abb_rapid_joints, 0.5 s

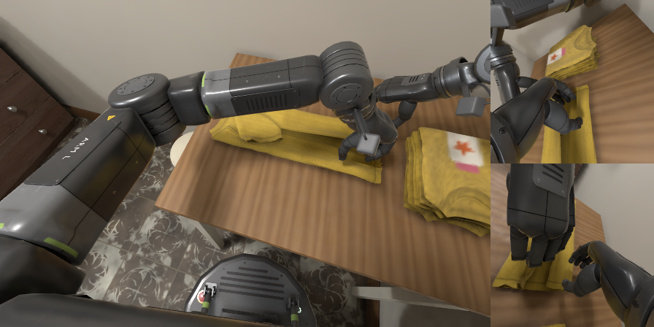R joints 57 51 -33 98 85 -82 -29, 515 -260 64, -2 -2 -100, 49 87 -2, 39, tips 15 21 124, 21 75 125, 4 77 125, -12 77 122, -27 79 109. L joints 85 -1 -78 88 73 -66 5, 414 -200 67, -1 2 -100, -15 99 2, 42, tips 15 -19 124, 21 -74 126, 4 -76 126, -12 -77 122, -28 -78 109. Torso joints 192. Base. Camera 140 6 477, 48 7 -87, 12 -99 -2
T_ROB_R: MoveAbsJ [56.8,51.4,-33.5,97.6,84.8,-82.0,-29.4], vmax, fine, tool0;
T_ROB_R: g_MoveTo 39.3;
T_ROB_R: Set_thumb [15.3,21.4,124.0];
T_ROB_R: Set_index [21.0,74.7,125.0];
T_ROB_R: Set_middle [4.1,76.7,125.1];
T_ROB_R: Set_ring [-12.2,76.6,121.8];
T_ROB_R: Set_little [-27.5,78.6,109.2];
T_ROB_L: MoveAbsJ [84.7,-0.8,-77.7,88.1,72.7,-65.8,5.0], vmax, fine, tool0;
T_ROB_L: g_MoveTo 41.7;
T_ROB_L: Set_thumb [14.9,-18.6,124.3];
T_ROB_L: Set_index [21.1,-74.5,125.5];
T_ROB_L: Set_middle [4.4,-76.0,125.5];
T_ROB_L: Set_ring [-12.3,-76.6,122.0];
T_ROB_L: Set_little [-27.6,-78.4,109.2];
Set_torso [191.5];
Set_base [0.0,0.0,0.0];

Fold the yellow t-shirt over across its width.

T_ROB_R: MoveAbsJ [57.3,50.1,-33.2,92.1,90.0,-84.6,-42.9], vmax, fine, tool0;
T_ROB_R: g_MoveTo 33.6;
T_ROB_R: Set_thumb [15.0,26.9,123.0];
T_ROB_R: Set_index [21.0,71.8,125.1];
T_ROB_R: Set_middle [4.1,74.5,125.2];
T_ROB_R: Set_ring [-12.2,75.1,121.8];
T_ROB_R: Set_little [-27.5,77.2,109.2];
T_ROB_L: MoveAbsJ [89.5,-7.9,-84.1,75.8,86.3,-58.2,-11.5], vmax, fine, tool0;
T_ROB_L: g_MoveTo 40.0;
T_ROB_L: Set_thumb [14.9,-19.3,124.3];
T_ROB_L: Set_index [21.1,-73.5,125.5];
T_ROB_L: Set_middle [4.4,-75.0,125.5];
T_ROB_L: Set_ring [-12.3,-75.0,122.0];
T_ROB_L: Set_little [-27.6,-77.7,109.2];
Set_base [-0.1,0.0,0.0];
